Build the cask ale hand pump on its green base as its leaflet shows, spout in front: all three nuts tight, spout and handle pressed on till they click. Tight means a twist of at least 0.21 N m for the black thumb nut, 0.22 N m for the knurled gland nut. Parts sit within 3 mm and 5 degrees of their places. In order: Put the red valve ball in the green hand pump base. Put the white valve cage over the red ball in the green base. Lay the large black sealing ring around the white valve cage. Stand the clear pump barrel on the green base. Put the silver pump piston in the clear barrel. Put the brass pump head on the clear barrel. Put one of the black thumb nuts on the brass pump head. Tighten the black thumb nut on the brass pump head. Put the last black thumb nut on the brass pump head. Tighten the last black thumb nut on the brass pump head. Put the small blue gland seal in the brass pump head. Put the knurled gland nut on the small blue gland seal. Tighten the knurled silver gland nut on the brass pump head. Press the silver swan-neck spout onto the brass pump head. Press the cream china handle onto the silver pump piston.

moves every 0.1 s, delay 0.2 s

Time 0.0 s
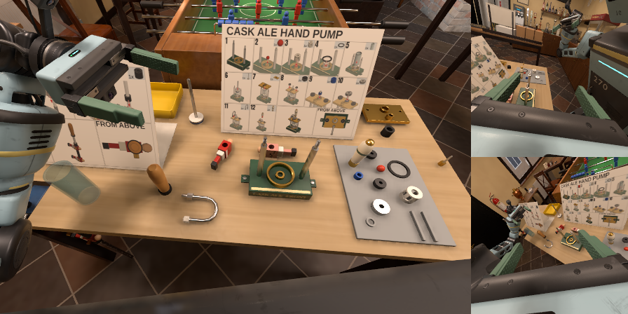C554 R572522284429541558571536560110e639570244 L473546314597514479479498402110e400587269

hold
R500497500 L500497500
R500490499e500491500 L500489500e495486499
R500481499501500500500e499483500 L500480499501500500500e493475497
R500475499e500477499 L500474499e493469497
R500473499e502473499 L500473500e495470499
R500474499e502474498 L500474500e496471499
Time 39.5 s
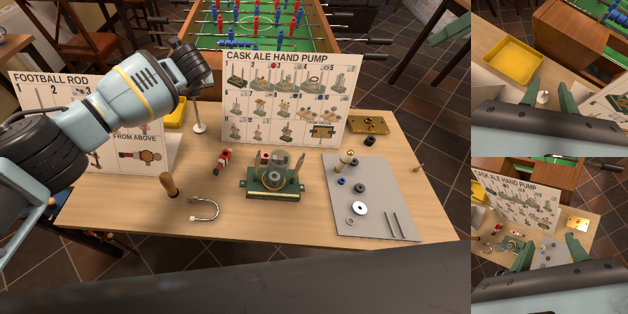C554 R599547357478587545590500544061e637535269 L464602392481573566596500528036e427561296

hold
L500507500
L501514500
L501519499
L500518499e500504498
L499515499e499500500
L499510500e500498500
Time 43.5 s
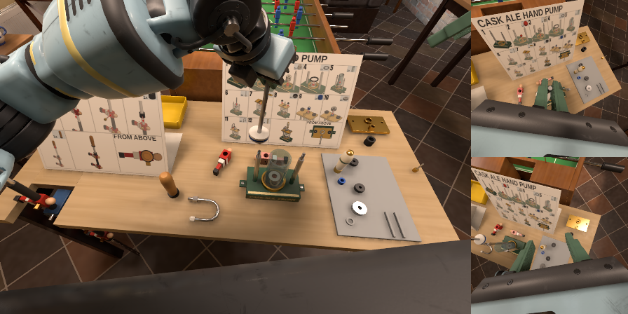C554 R599548357478587545590500544061e637535269 L521561338543578545574498433009e426544298

L519520487504513497500
L509521493503509498500
L503513497
hold
L500500500
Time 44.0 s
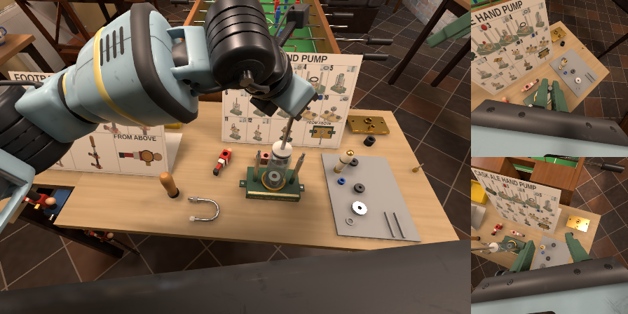C554 R599548357478587545590500544061e637535269 L530569332555573540559500419009e427551298

L500500500500500500500
hold
L499503500
L499507501
L500510501
L501510500
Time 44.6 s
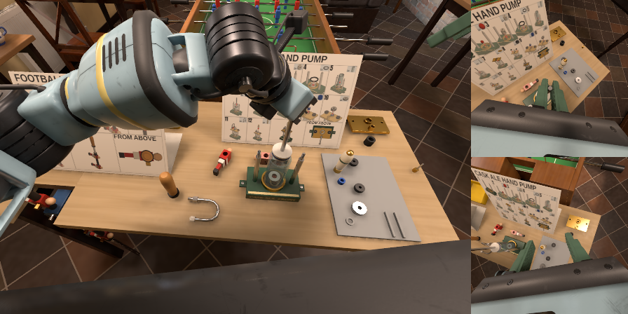C554 R599548357478587545590500544061e637535269 L530571332555573540559500419009e427552298

L501509500
L501506500
L500503500
hold
hold
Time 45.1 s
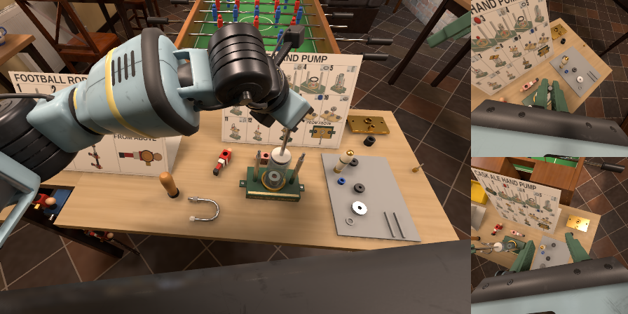C554 R599548357478587545590500544061e637535269 L531575332555573540559500419009e427554297

hold
L500507500
L500515499
L500522499
L500524500
L499525501
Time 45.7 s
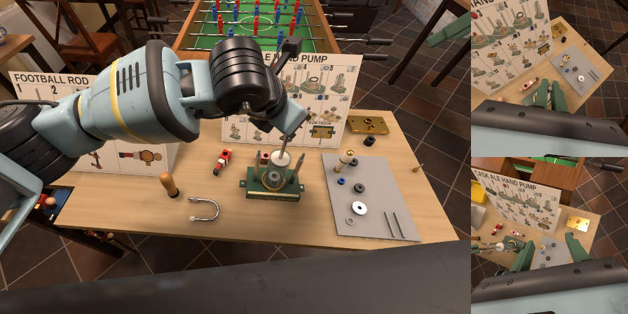C554 R599548357478587545590500544061e637535269 L531581332555573540559500419009e426558296

L499525501
L500523500
L500520500
L500516500
L500510501
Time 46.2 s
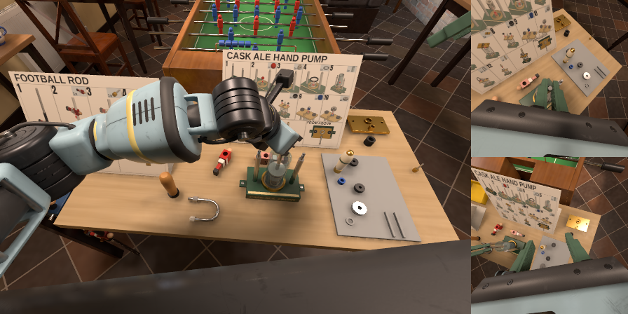C554 R599548357478587545590500544061e637535269 L531594332555573540559500419009e426565294

L500505500
hold
hold
hold
L500501500500500500519
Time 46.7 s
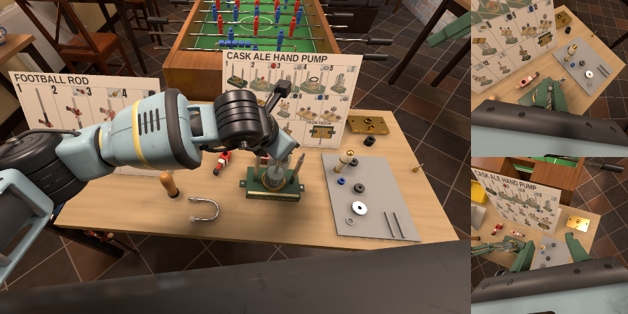C554 R599548357478587545590500544061e637535269 L530596332555573540559500419009e425567294

hold
hold
hold
L497495498
L490487493
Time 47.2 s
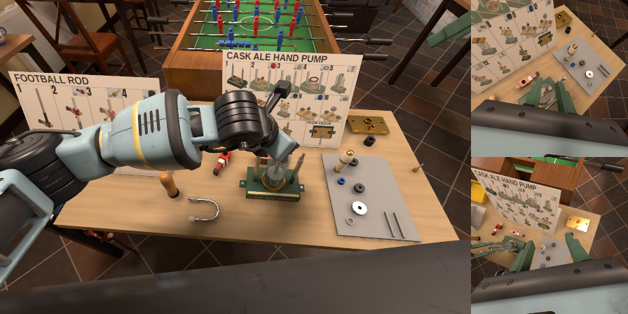C554 R599548357478587545590500544061e637535269 L530597332555573540559500419028e425567294

L483481490
L479481491499499501500e480487500
L470482495498498502500
L460481499497497502500
L452482502497496502504
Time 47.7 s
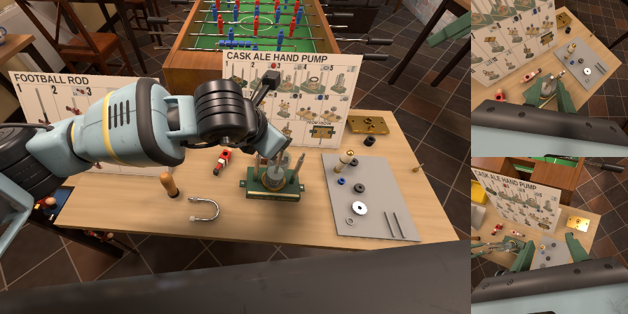C554 R599548357478587545590500544061e637535269 L520588328554574540560500420028e416562293

L449483504497496503500
L448485505497496503508
L448486507497495503500e463484484
L449488508497495503510
L448488509497496504500
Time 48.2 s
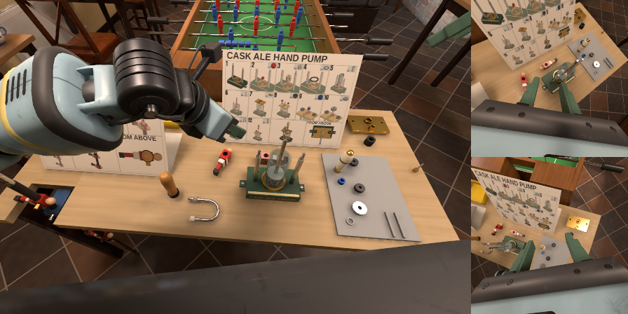C554 R599548357478587545590500544061e637535269 L493579330547579540566499425040e396555286

L448489509497496504510
L447489510497495503500
L446489510497495503500
L446488509497496503500
L447488508498496503500
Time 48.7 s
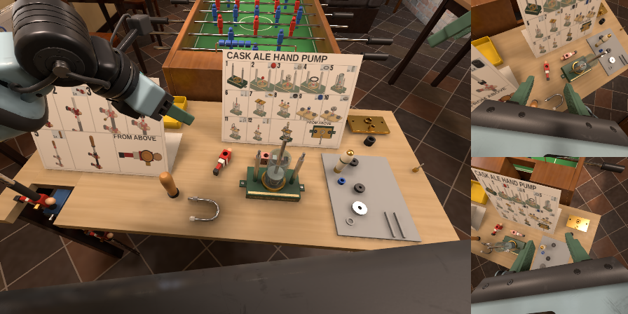C554 R599548357478587545590500544061e637535269 L465573335539583540573499431060e380549275

L448488507498495503500
L455490506498496503500
L467492505498497502500e490491488
L479494504
hold
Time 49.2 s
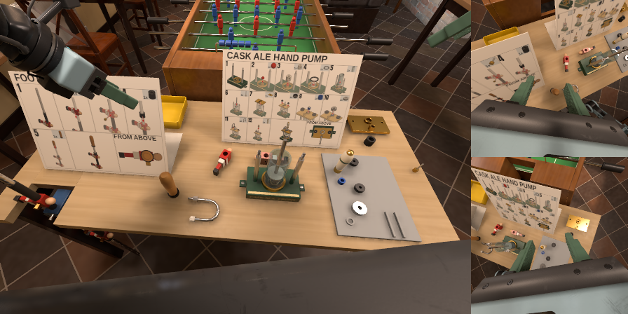C554 R599548357478587545590500544061e637535269 L440567338532586539577500437060e371545265

L498500501
hold
hold
B500499501
B498496504
B497491509
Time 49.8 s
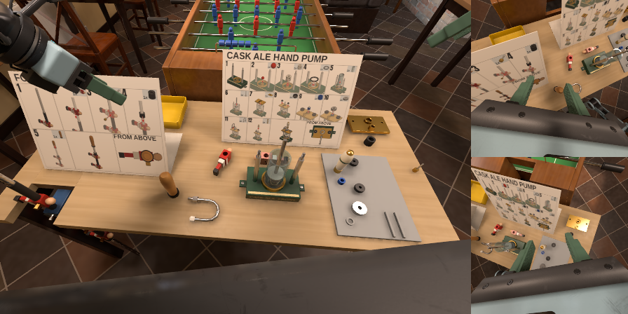C554 R599548357478587545590500544061e637535268 L437566339532587539578500437060e371545264

B495486514
B494482518
B492478522
B491474526
B490470529
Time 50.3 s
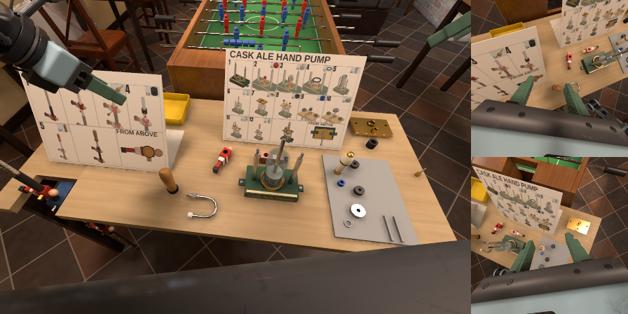C554 R599548357478587545590500544061e637535269 L437566339532587539578500437060e371545264

B489467532
B488465534
B488464536
B488463537
B488462538
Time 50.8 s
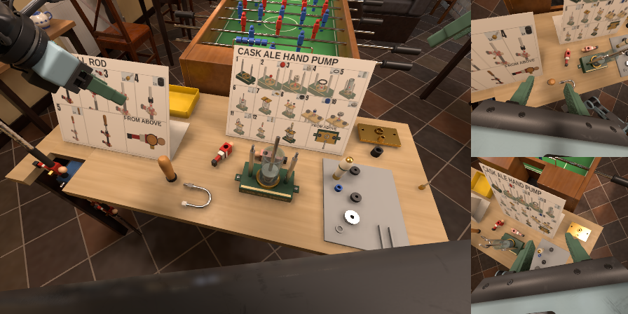C554 R599548357478587545590500544061e636535267 L437566339532587539578500437060e369545267

L501500500 B488462538
B488463537
B488464535
B489466533
B489468532
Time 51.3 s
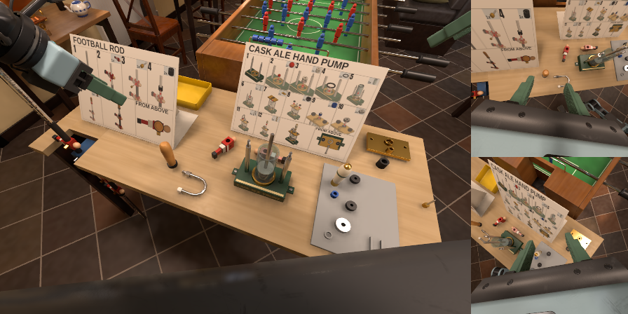C554 R599548357478587545590500544061e636535269 L437566339532587539578500437060e370545264

B490472529
B491475525
B493479521
B494483517
B496487513
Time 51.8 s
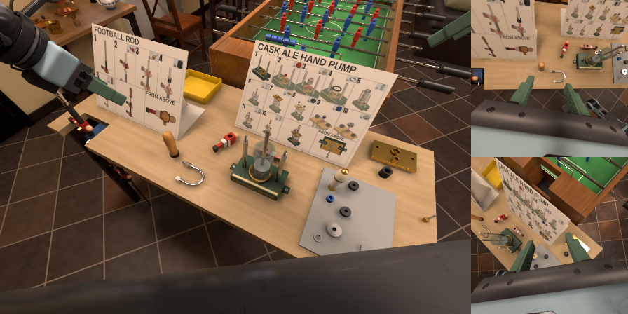C554 R599548357478587545590500544061e636535269 L437566339532587539578500437060e370545264

B497491508
hold
hold
hold
hold
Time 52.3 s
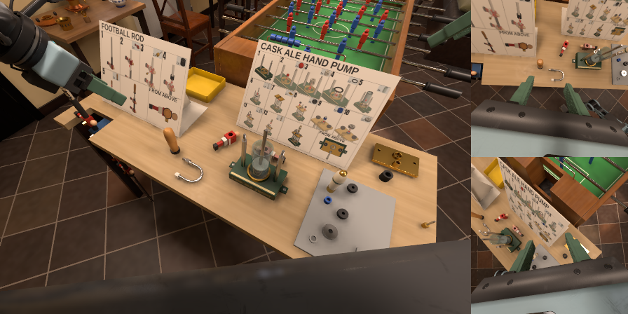C554 R599548357478587545590500544061e636535269 L437566339532587539578500437060e370545264

hold
hold
R506514499499497499500
R513529499498494498500
R519541499498491497500
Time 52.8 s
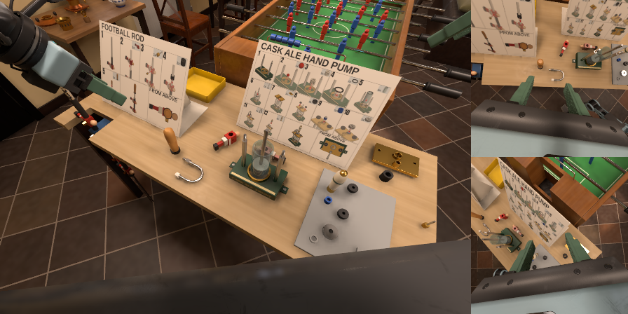C554 R599550357478587544589500546061e637535268 L437566339532587539578500437060e371545264

R522546499498490497503
R522550498497490497500
R522550499497490498511
R522549498498490498500
R522547498498490498511
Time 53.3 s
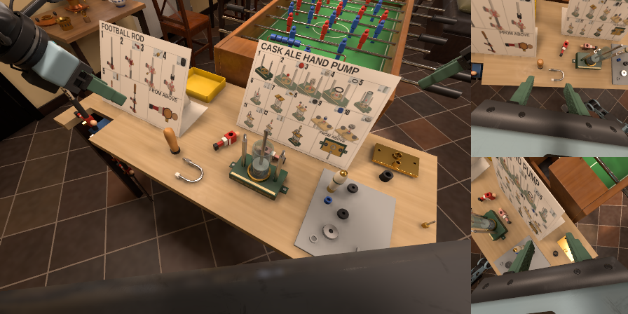C554 R612577356474590534578498563075e640541263 L437566339532587539578500437060e370545264

R523548499498490498500
R523549500498491498509
R522550499498491498500
R521550498498490498500e495509509
R520550497498490498500
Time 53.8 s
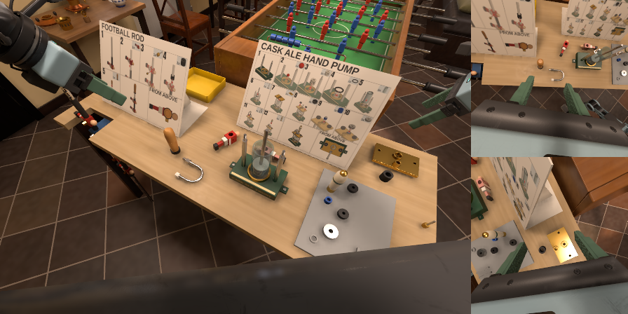C554 R624604356472592526565498576095e639547264 L437566339532587539578500437060e370545264

R520548497498490498500
R518548496498490499500
R516546498499491499500
R511539499499494499500
R505529499499497499500
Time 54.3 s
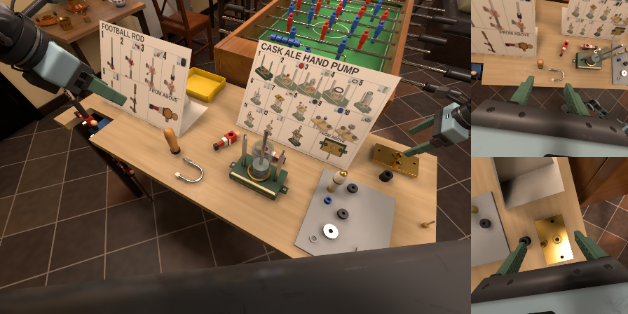C554 R633628354470594518552500586095e634556272 L437566339532587539578500437060e370545264

R501515500
R500505500
R500500500500500500500
hold
hold
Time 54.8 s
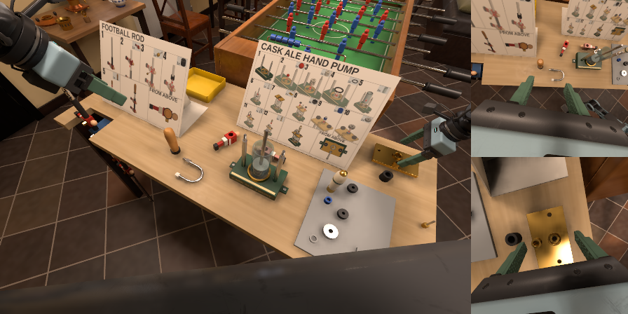C554 R634636354470594516549500587095e631560275 L437566339532587539578500437060e370545264

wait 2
R500506500
R500513500
R499518499
R500519500
R500516500
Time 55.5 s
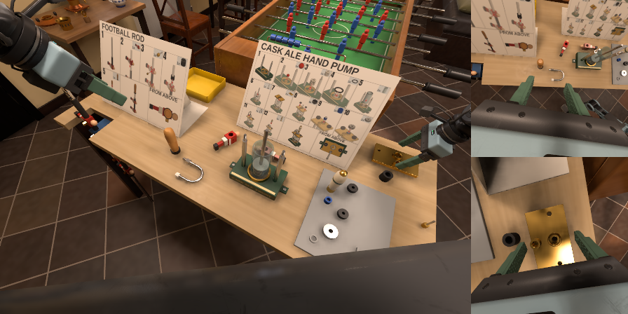C554 R634640354470594516549500587095e629562276 L437566339532587539578500437060e370545264

R500510500
R500505500
hold
R500500500
R500500500500500500496
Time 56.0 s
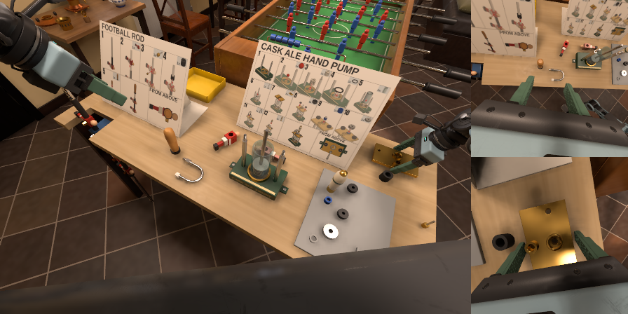C554 R634645354470594516549500587095e627565278 L437566339532587539578500437060e370545264

hold
hold
R500500500500500500484
hold
hold
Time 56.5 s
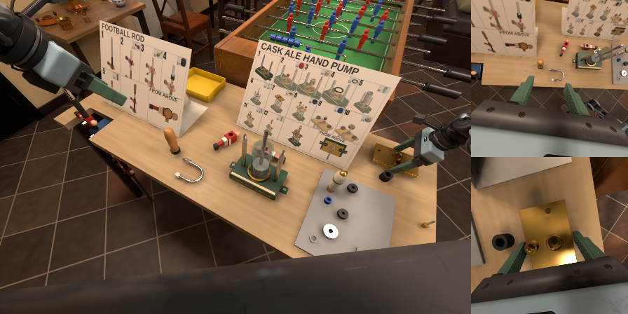C554 R634645354470594516549500587084e627565278 L437566339532587539578500437060e370545264

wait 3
R499486499
R497472498
R492461491501500500500
R484457480
R479458472
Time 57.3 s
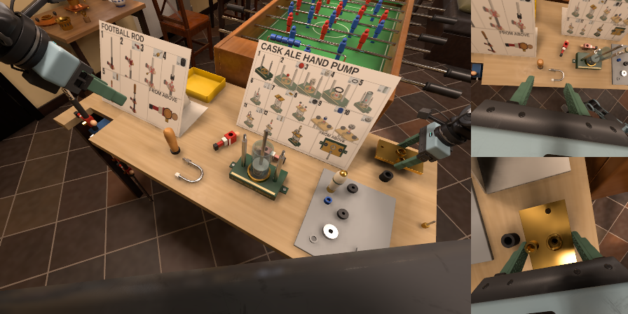C554 R632636353471594517549500587084e632559272 L437566339532587539578500437060e370545264

R474463468
R470467467
R466467467
R462468469
R458471473
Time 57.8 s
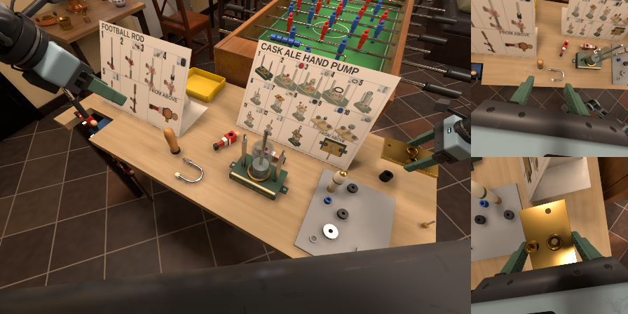C554 R618617336471594517549499587084e643546252 L437566339532587539578500437060e370545264

R454473477
R451476481
R449476486
R448477492
R447479496
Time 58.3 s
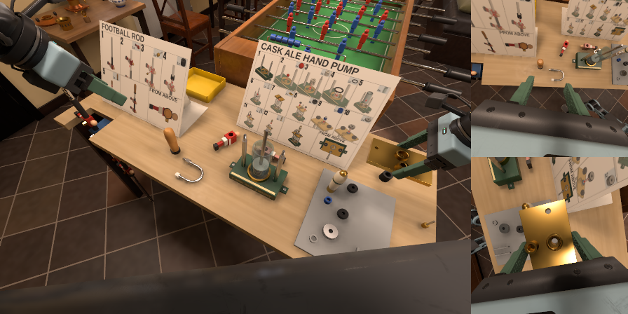C554 R594603324471594517549500587084e645543247 L437566339532587539578500437060e370545264

R449481499e492505529
R448482503e488504536
R448481506
R447482508
R447483511
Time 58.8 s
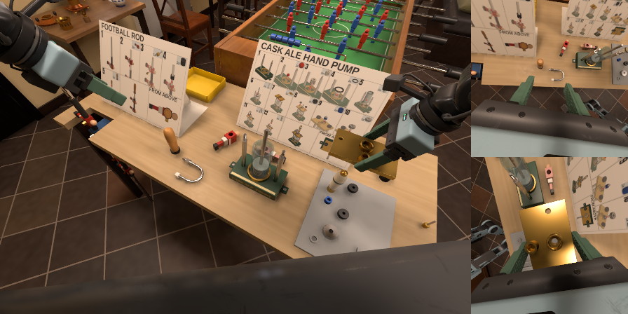C554 R562592324471594517549500587084e639545264 L437566339532587539578500437060e370545264

R448485512
R451485511
R461487509e473497532
R473490506e481495521
R487495503
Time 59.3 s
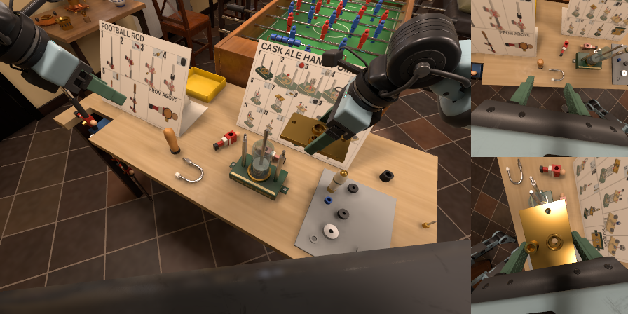C554 R538585330470594517549500587084e624547286 L437566339532587539578500437060e371545264

R496498501
hold
hold
R489498503
R477497506500501500500
R467497509
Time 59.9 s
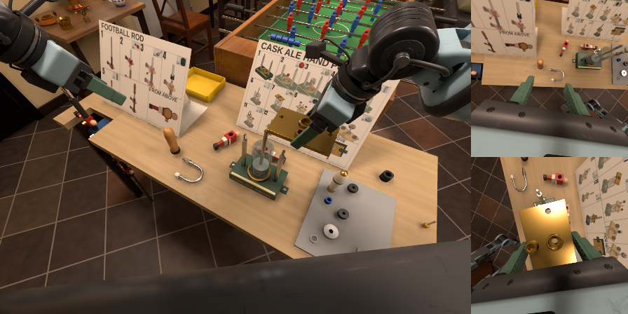C554 R535584330470594517549500587084e619546290 L437566339532587539578500437060e370545264

R464497510
R468499508
R476501505
R487505503
R495508501
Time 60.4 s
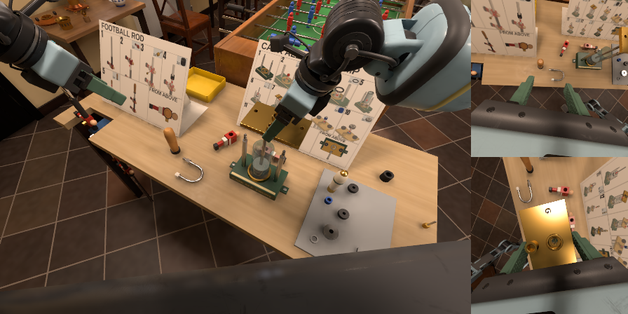C554 R519584335471594517550500587084e605547301 L437566338532587539578500437060e371545264

R500506500
hold
hold
hold
R500502500
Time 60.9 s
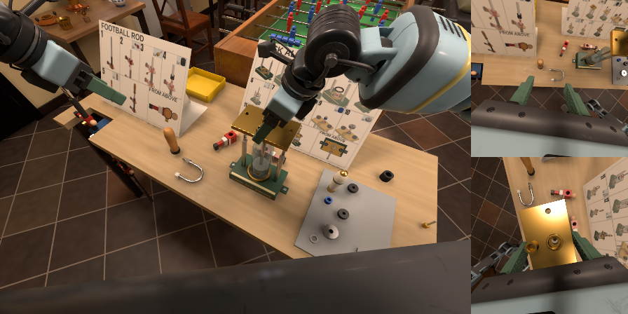C554 R516586335470594517550500587084e604548301 L437566339532587539578500437060e370545264

R500505500
R500507501
R500507501
R500506500
R500504500
R500502500
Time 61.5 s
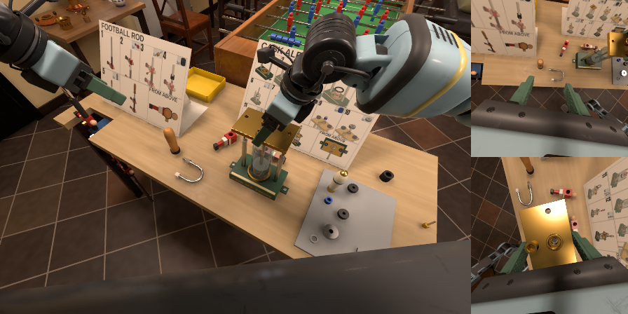C554 R516590336471594517550500587084e604550301 L437566338532587539578500437060e370545264

hold
hold
hold
R501505500
R501512500
R501518499e502506498
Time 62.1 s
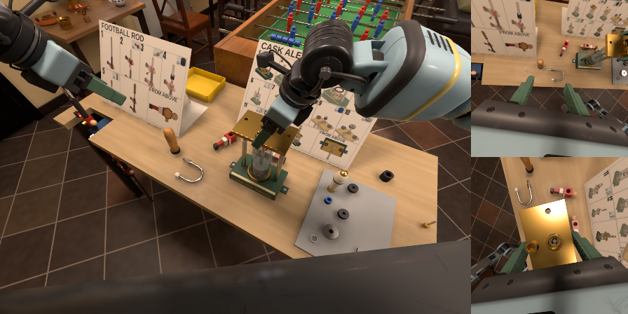C554 R516592336470594517550500587084e604551301 L437566339532587539578500437060e370545264

R500518499e501505498
R500516499
R500513499
R500509499
R500505499
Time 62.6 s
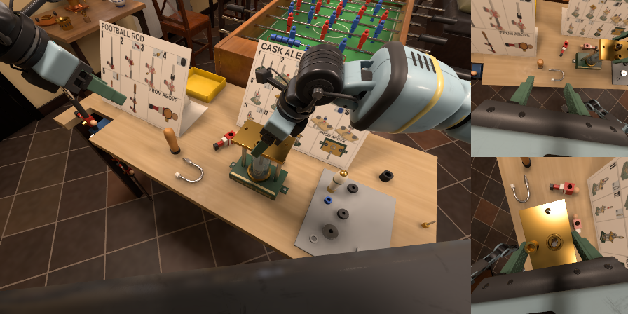C554 R516602336470594517550500587084e605555300 L437566339532587539578500437060e370545264

hold
hold
R500502499
R500500499
hold
hold
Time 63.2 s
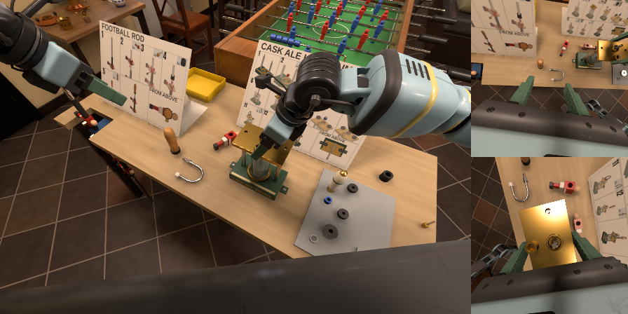C554 R516602336470594517550500587084e605555300 L437566339532587539578500437060e370545264

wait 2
R501499500
R502499500
R502499501
R501499502
hold
R500499502
R499499501
R499499500
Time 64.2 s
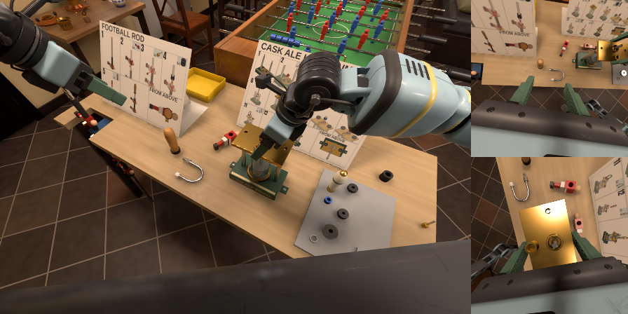C554 R516602336470594517550500587084e605555300 L437566339532587539578500437060e370545264

R500499499
R500499498
R502499499
R503498500
R503498501
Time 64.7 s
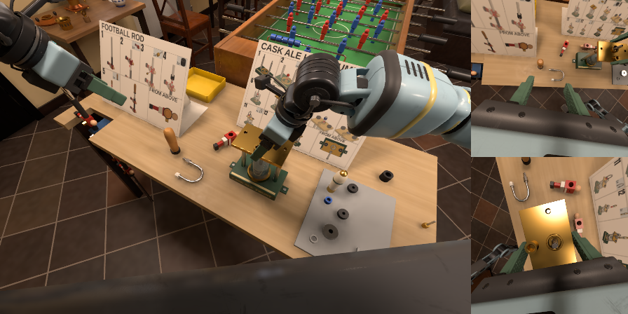C554 R516603335470594517550500587084e605556300 L437566339532587539578500437060e370545264

R502498502
R501498502
R500499502
hold
R500499501
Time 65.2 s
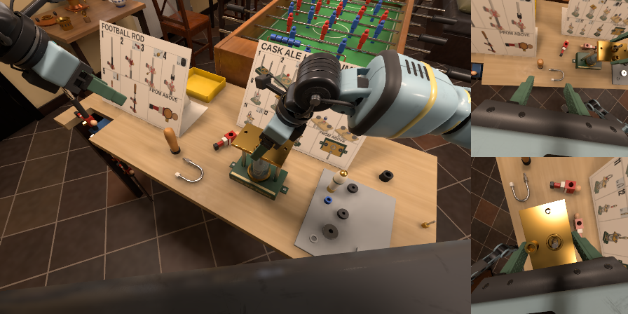C554 R516603336470594517550500587084e605556300 L437566339532587539578500437060e370545264

R501499501
R501500501
R501502501
R501502501
hold
R501499502
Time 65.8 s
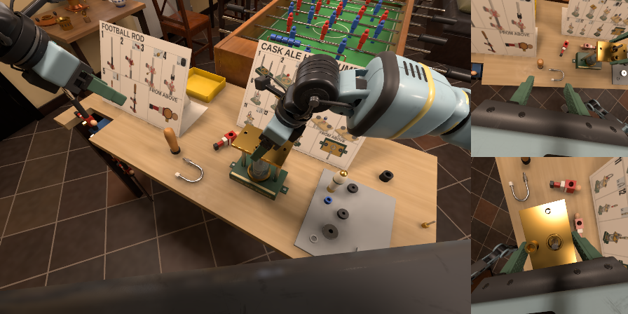C554 R516604336470594517550500587084e605556300 L437566339532587539578500437060e370545264

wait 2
R501502501
R501504501
R501506501
R501507501
R501507501
